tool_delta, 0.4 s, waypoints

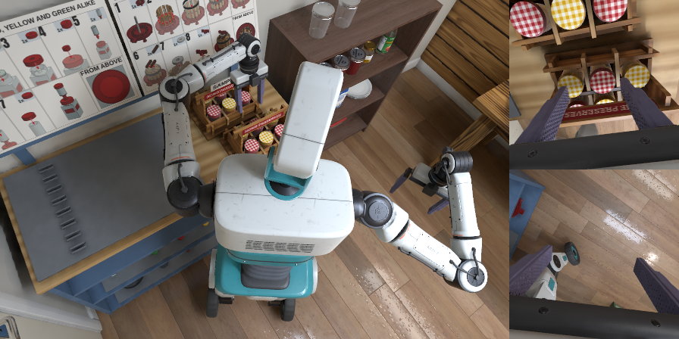R 620 1047 476, 0 100 0, 84 0 -54, 128. L 62 1041 849, 8 99 -13, 84 0 54, 80. Base. Camera 2054, 7 88 48, 100 -8 0

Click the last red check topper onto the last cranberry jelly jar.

L481504492500508508494 B500500500
